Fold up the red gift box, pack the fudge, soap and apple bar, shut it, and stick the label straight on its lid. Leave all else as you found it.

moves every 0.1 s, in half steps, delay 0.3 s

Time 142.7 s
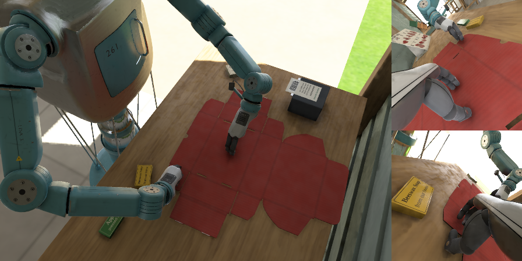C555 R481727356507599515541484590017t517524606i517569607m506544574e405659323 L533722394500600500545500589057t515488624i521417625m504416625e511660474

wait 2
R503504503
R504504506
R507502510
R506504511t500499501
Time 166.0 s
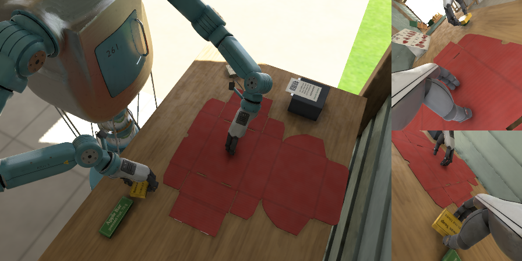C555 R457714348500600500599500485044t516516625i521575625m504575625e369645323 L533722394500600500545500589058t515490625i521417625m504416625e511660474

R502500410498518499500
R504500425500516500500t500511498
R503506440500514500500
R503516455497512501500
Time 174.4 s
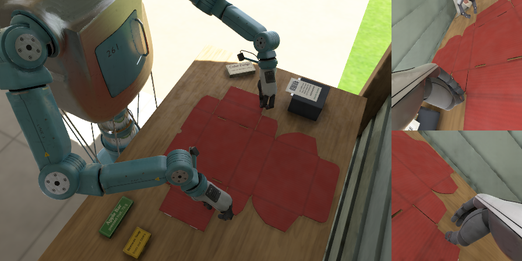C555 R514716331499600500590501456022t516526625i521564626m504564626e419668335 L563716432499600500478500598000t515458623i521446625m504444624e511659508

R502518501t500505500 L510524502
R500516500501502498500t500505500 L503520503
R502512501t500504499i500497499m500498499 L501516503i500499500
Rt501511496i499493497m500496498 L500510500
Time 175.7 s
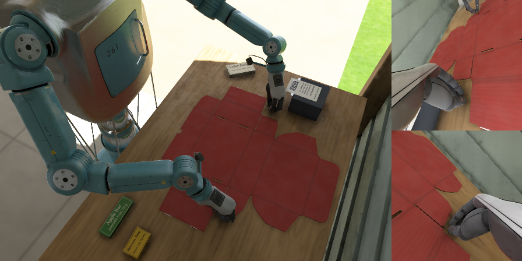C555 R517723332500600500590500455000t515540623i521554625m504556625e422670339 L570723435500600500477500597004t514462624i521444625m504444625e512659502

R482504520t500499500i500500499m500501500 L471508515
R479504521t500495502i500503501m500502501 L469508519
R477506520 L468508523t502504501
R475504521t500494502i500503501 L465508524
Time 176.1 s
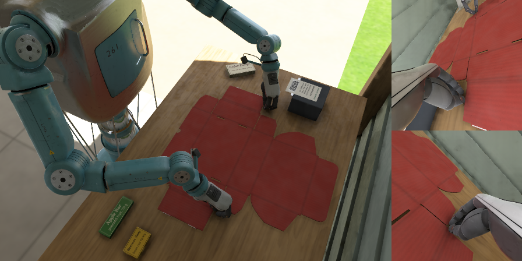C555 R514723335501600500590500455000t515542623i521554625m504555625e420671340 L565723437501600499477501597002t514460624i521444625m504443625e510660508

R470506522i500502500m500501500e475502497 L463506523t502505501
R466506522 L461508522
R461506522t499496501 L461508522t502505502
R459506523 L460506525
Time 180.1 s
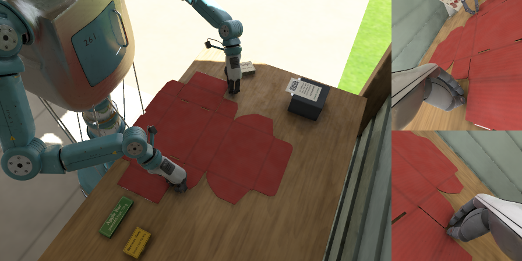C555 R483723355500600500590500456006t515535625i521556625m504556625e389673351 L534723457500600500477500597004t514462624i521444625m504443625e485659534

R532506479t500504499 L529504480t500499500 B483502500
R530506478 L531504481 B484502501
R530506478 L529504480t501500500 B484502501
R532506479t501503499 L531504481 B484502500
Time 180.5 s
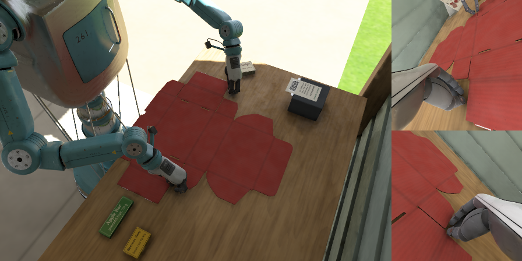C555 R483723355500600500590500456006t515535625i521556625m504556625e389672355 L534723457500600500477500597004t514462624i521444625m504443625e482660531

R531506481t501503499 L528504482t500501500 B485501500
R528504482 L528504482 B485501500
R528504482 L528504482 B485502500
R526504481i500502500m500501500 L525504483 B486502500
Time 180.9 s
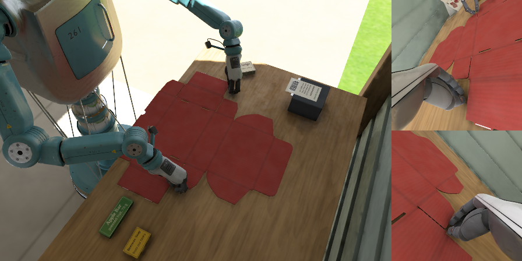C555 R483723355500600500590500456004t515537624i521556625m504556625e389671359 L534723457500600500477500597003t515462624i521444625m504443625e479660527

R525504483t500499500 L525504485 B486502500
R525504483 L525504485 B487501500
R522504486t500498501i501502501 L522504486 B488501500
R522504486 L522504486 B488501500
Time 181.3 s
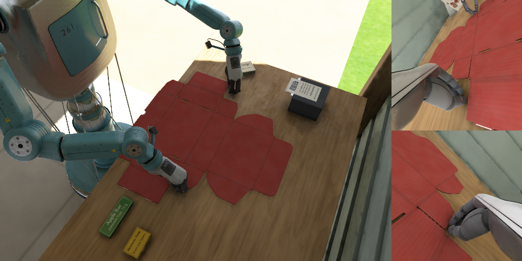C555 R483723355500600500590500456001t515539624i521555625m504556625e389669363 L535723457500600500477500597004t515463624i521444625m504443625e477658523

R521504488t499498501i500502501 L521504488 B489501500
R518504489t499497501i500502501 L518504489 B490501500
R517504488 L517504488 B491501500
R516504490 L516504490 B492501500
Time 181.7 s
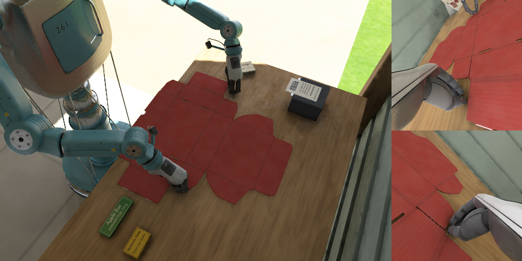C555 R483723354500600500590500456002t516539624i521556625m504556625e389667367 L535723457500600500477500597005t515463624i521444625m504443625e475656519

R513504491t499497501 L513504491 B493501500
R510504492i500502500 L512504492 B494501500
R510506493 L511504494 B495501500
R507506494 L509504495 B496500500
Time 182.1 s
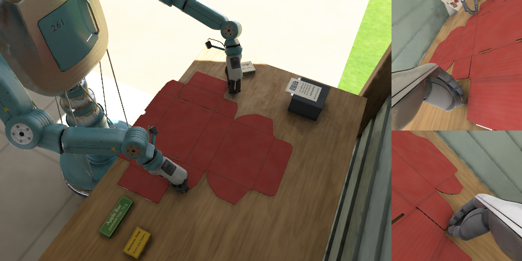C555 R484723354500600500590500456003t515538624i521556626m504556625e390666369 L535723457500600500477500597005t515463624i521444625m504443625e473654514

R505506498i500499500 L506504496 B497500500
R503506497
L503504499t499500500
hold
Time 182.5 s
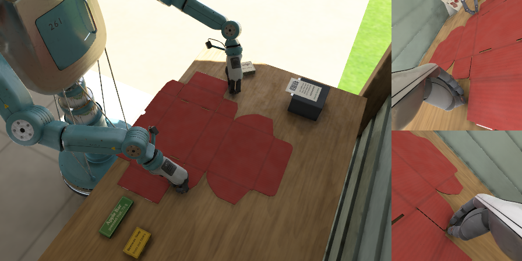C555 R484723354500600500590500456005t515537625i521558626m504556625e390665371 L535723457500600500477500597005t516463624i521444625m504443625e472651510

Rt500498500
hold
Lt498499500
Rt500499500
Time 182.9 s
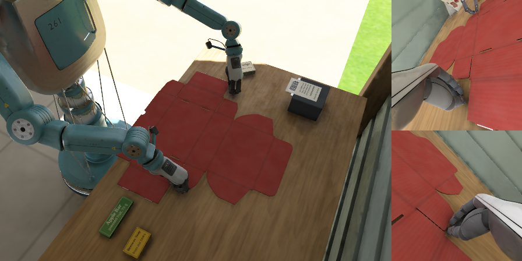C555 R484723354500600500590500456005t515537625i521556626m504556625e391664371 L535723457500600500477500597005t516463624i521444625m504443625e472650509

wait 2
R494502504 L495502502
R485502509 L487504505
R479504512t501500500 L481504509t499500500
R476504513 L475502511
R476502513 L474502512
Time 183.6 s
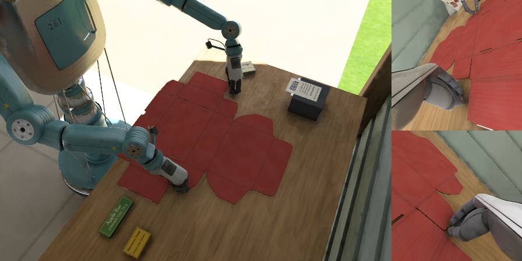C555 R484723355500600500590500456005t515536624i521556626m504556625e390665371 L535723457500600500477500597004t514462625i521444625m504443625e472651511

R474504512 L474502512t501501500
R473504512 L474502514
R470504513t500499500 L473502516t502502500
R471504515i500499499 L472502518
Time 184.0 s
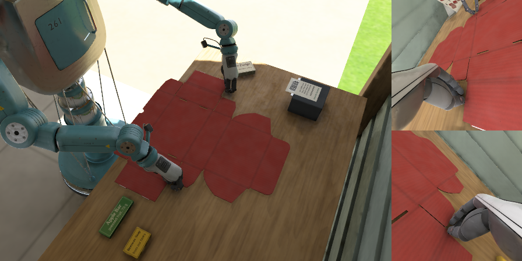C555 R479723357500600500590500456004t516537624i521556626m504556625e385667371 L530723459500600500477500597003t513462624i521444625m504443625e469656519

R469504519 L470502517
R467504518t499499501 L467502518i500501500
R467504518 L466502522
R466504522t499497501 L465502524t501500500
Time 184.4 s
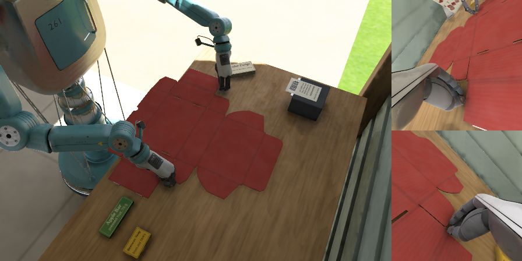C555 R473723360501600500590499456004t516538624i521556625m504556625e378669370 L525723462500600500477500597004t514463624i521444625m504443625e466659528

R466504522t499496501i500501501 L467502524
R478504514 L478502514
Rt499495501 L491502505i500499500
Rt499495501
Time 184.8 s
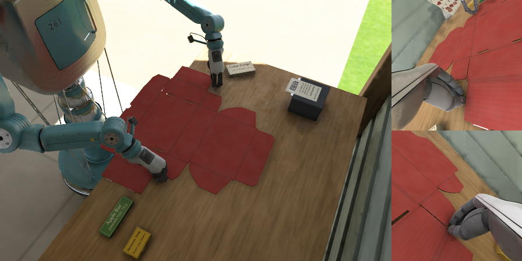C555 R466723364501600500590499456001t515540624i521555625m504556625e372671370 L517723466500600500477500597004t515463624i521444625m504443625e462660537

hold
R498500499t500492501i500504500m500503500 L503498499t500504501i501495500m500497500
R498476495t500486501i500510500m500509500 L504480495t500511501i501489500m500491500
R499450493t500479500i500516499m500514500 L502462490500502500500t500515500i500484500m500486500
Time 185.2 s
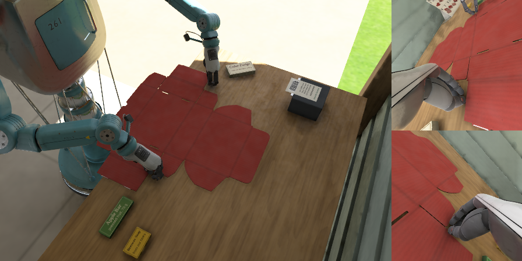C555 R464723366501600500590499456003t515538624i521556625m504556625e369672370 L515723468500600500477500597004t515463624i521444625m504443625e461661541

R493452501499498497500t500482500i500517500m500516500 L490466482500506500500t500517500i500483500m500484500
R484470517498496495500t500485499i500517500m500518500 L473486472500512500500t500517500i499483500m500483500
R472482531497494492500t500487499i500517500m500518500 L454496461500520500500t500514500i500487500m500485500
R463484542496492489500t501489500i500514500m500515500e449504496 L438496452500526500500
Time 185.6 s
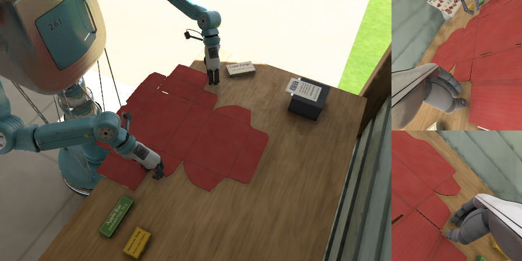C555 R464718365500600500590500456024t515526625i521565625m504564625e369671368 L515719467500600500478500597021t515471625i522435625m504435625e462660541

R451486554496490485500e436504499 L427496444500532500500
R442488564495488482500 L419498441500534500500m500499500
R438492573494486480500t500499500m500501500 L417498436499534502500t500501500
R435492578492486479500 L418498434499536502500
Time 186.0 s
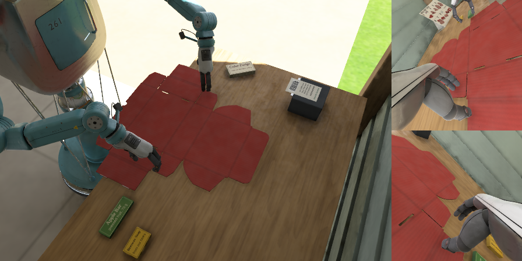C555 R458713371506600498591493460063t515508624i521586625m504586625e361671367 L506716459500600500491500600057t515489625i521417625m504417625e462660539

R435494580493486477500 L426498435500536500500
R435496578493486477500 L435496439500532500500
R438498577494486475500e415492540 L445498446499526502500
R441500576494486475500e417488546 L456502453499522502500
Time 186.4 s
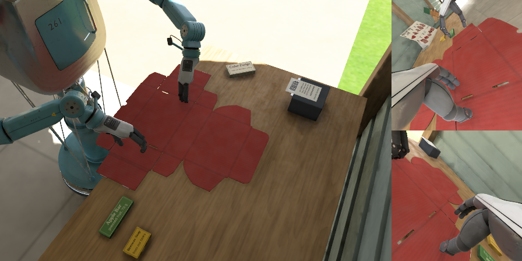C555 R445710386522597494593478470070t515504625i521589625m504589625e344673371 L488716445500600500518500598060t515491625i521416625m504416625e461663531

R448500571494488475500e425490553 L468512463500518500500
R458504567494488475500 L478520470500514500500
R469516563494490475500 L488526479500508500500
R477530555496492476500 L494524489498504499500
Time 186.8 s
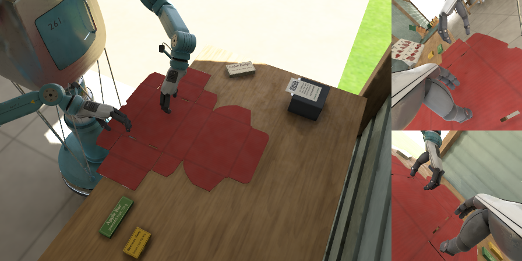C555 R433709403540591493589459481070t515504624i521589625m504589625e325672380 L476716433499600500538500592060t515491625i521416625m504416625e461664521

R487544542497494483500e475500579 L497520497
R494552528498496490500e497506549 L501516498
R499544513498498495500e506508520 L501512498
R501530503499498497500e508506502 L500510500
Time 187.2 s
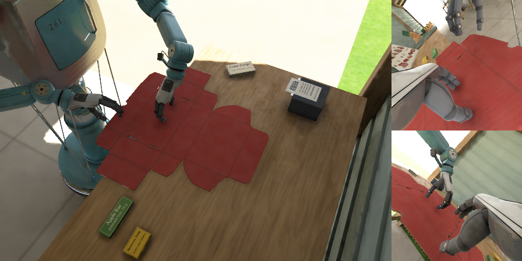C555 R426711417557582493581443489070t515504624i521589625m504589625e312670397 L473721428500600500545500589060t515491625i521416625m504416625e460666515

R503514499 L501512503
Lt499498500
Lm500499500
R501500498
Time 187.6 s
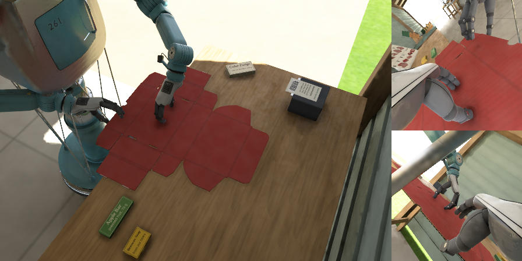C555 R425720421561579493578438491070t515504624i521589625m504589625e313672403 L472722428500600499545501589061t516492625i521416625m504416625e460666514

R503500497 Li499499500
R513500491 Lt498497500m500498501
R525498485
R526496488
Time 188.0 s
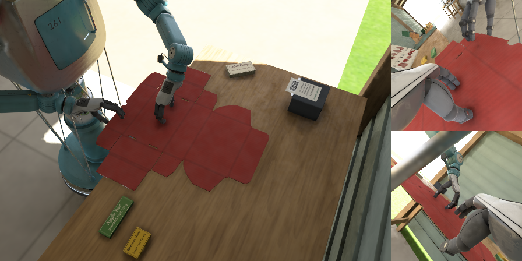C555 R425721420561579493578438492070t515504624i521589625m504589625e313672403 L473722428500600499545501589061t516492624i521416625m504416625e460666514

R522490490
R517480492 Lt498497500
R514470493t500505500 Li501500500
R511468494
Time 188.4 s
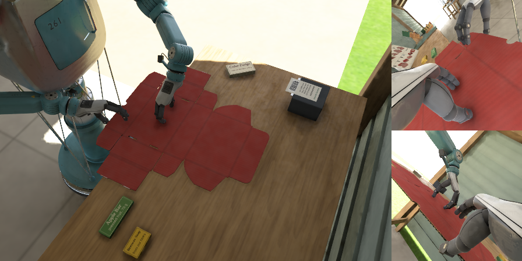C555 R429721418561579493578439491073t515501624i521589625m504589625e315673403 L473722428500600499545501589061t515491624i521415625m504416625e460666514

R511468496t500508501
R513466495t500508501 L498512504t500498500
R514468493t500509501
R515470491t501509501
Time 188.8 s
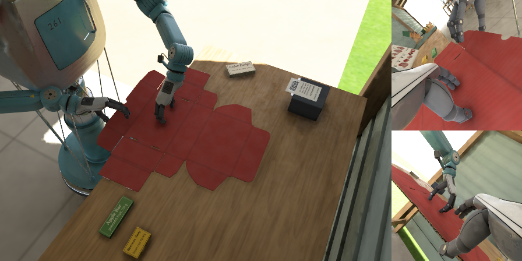C555 R431715417561579493578439491074t515500624i521589625m504589625e316674402 L473722428500600499545501590060t514490624i521415625m504415625e460666514

R519472491t501509501
R521474492 Li500501500
R522478490t501509500 Lm501500501
R526480488
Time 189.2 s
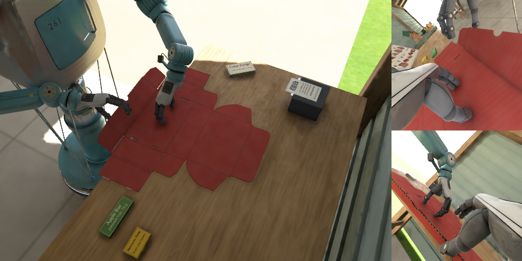C555 R434709415561579493578438491072t515502624i521589625m504589625e317674397 L473722428500600499545501590060t514490624i521415625m504415625e460666514

R528482487
R528484487 Lt501498500
R528486487 Lm501500500
R531490486 Lt501499500
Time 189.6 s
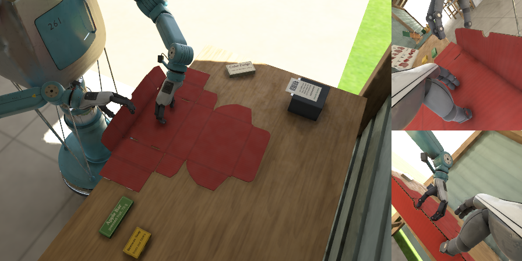C555 R439705413561579493578439491071t515504624i521589625m504589625e322675392 L473722428500600499545501590060t515490624i521416625m504415625e460666514

R531496486t501508500
R530500487
R527500488
R519500493 Li500499500
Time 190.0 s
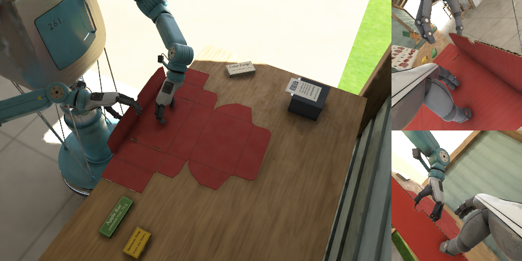C555 R444703410561579493578439491070t515505624i521589625m504589625e328676388 L473722428500600499545501589059t514490624i521416625m505416625e460666514

Rt501506501 Lt503500500
hold
Lt503501501m500500501
Rt502505500 Lt504501501
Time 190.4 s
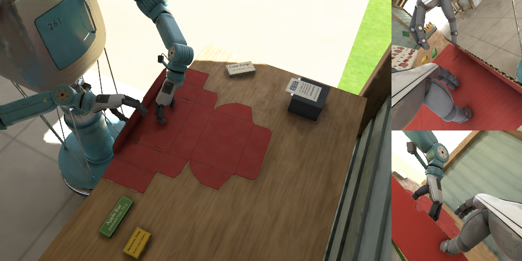C555 R448703408561579493579439491069t515506624i521589625m504589625e332677386 L473722428500600499545501589059t514490624i521416625m505416625e460666514

R497502507
R491502516t502504500e491500509
R486502520t501503500e488500512 Lt504501500m499499500
R485504519t501502500
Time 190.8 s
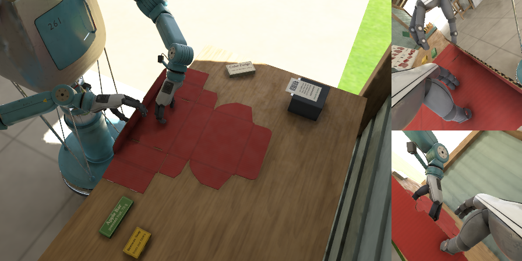C555 R448703409561579493579439492068t515506625i521589625m504589625e332678386 L473722428501600499545501589059t514490624i521415625m505416625e460666514

R485504519t501501500
R486502520 Lt505502500
R486502520t500501500
R487502518t500500501
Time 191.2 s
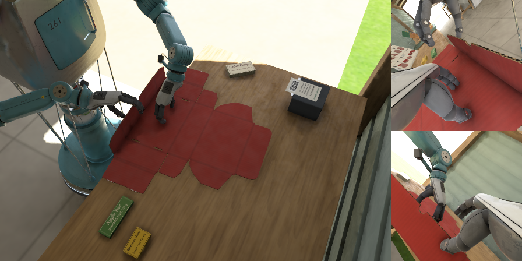C555 R445703413561579493578439492067t516507625i521589625m504589625e330677389 L473722428501600499545501589059t514490624i521415625m504416625e460666514

R493502510
R498502504 Li500501500
Rt500501500
Rt500501499 Lt504501501m500498501
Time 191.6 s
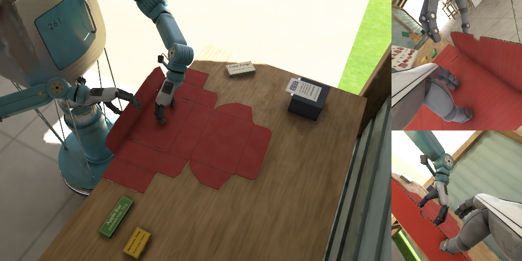C555 R442704416561579493578438491069t516505625i521589625m504589625e326677393 L473722428500600499545501589060t515491624i521415625m504416625e460666514

hold
R499506506
R497512512t499501500
R496514514
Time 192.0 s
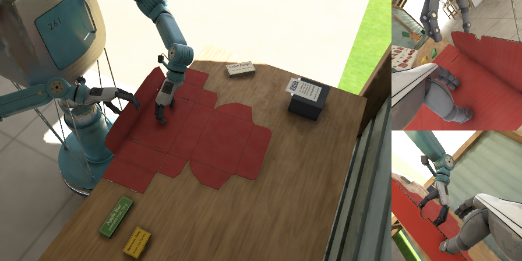C555 R442704417561579493578438491070t516505625i521589625m504589625e326677394 L473722428500600499545501589060t515491624i521416625m504416625e460666514

R497514512
R494516513
R494514513 Lt504502500
R498510508t500499500
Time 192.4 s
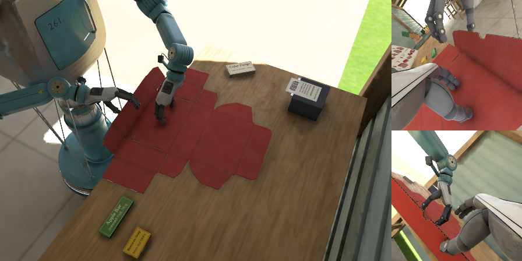C555 R441706419561579493578438491070t515505624i521589625m504589625e325678396 L473722428501600499545501589060t515490625i521416625m504416625e460666514

hold
Lt503502499
hold
R500500500 Lm499497500
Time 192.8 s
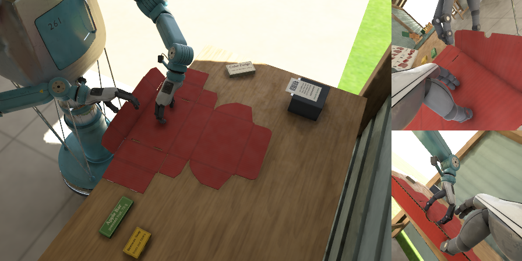C555 R440709421561579493578438491070t515505624i521589625m504589625e324678400 L473722428501600499545501589060t516491625i521416625m504416625e460666514

R494506504
R489514510 Lt501500500
R488518512
R491518511e493498515 L498510504502500501500t500500501i500500501
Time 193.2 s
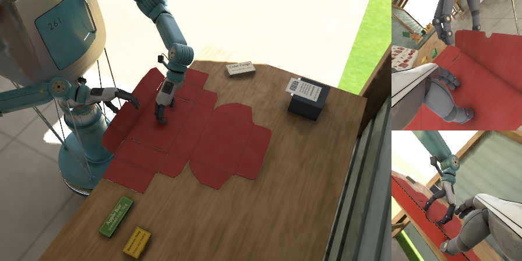C555 R440709421561579493578438492070t515504624i521589625m504589625e324678400 L473722428500600498545501589061t517492624i521416625m504416625e460666514

R493520510 Lm500498501
R494522508 Lt500500501
R494522508 Li500499500
R497520507 Li500499499m501499500
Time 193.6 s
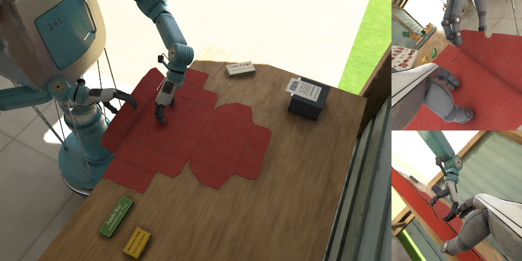C555 R438712424561579493578438492070t515504624i521589625m504589625e322677404 L473722428500600499545501589061t517491624i521416626m503415625e460666514

R498512504 Lt499496500i500501500m501501500
R500506500 Lt499490499i500505499m501504499
Lt499485499i500508500m500506500
hold
